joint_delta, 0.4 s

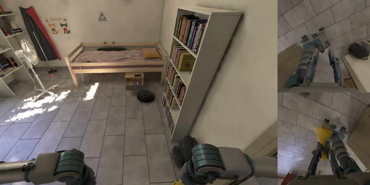R joints 138 56 -102 141 -58 87 -33, 284 -183 1022, 0 0 -100, -91 -42 0, 10. L joints 145 56 -116 144 118 -80 144, 282 203 988, 0 0 -100, 90 -43 0, 30. Torso joints 272. Base. Head 0 38. Camera 139 5 1588, 79 0 -62, 0 -100 0

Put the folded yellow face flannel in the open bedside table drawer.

R500503499500500501502496 L500496501500501501502500 B500543499
